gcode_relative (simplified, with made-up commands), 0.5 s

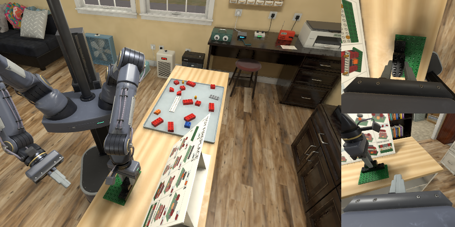R 578 -46 127, 61 59 -53, 69 -72 0, 0. L 584 162 58, 0 0 -100, -59 -81 0, 31. Base. Camera 1012 210 765, -72 22 -66, 29 96 0

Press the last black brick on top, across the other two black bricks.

T1 G91 G1 X0.0 Y0.0 Z0.0 A0.0 B0.0 C0.0 S1.4
T2 G91 G1 X-1.1 Y-1.3 Z-3.8 A0.0 B0.1 C0.5 S0.0
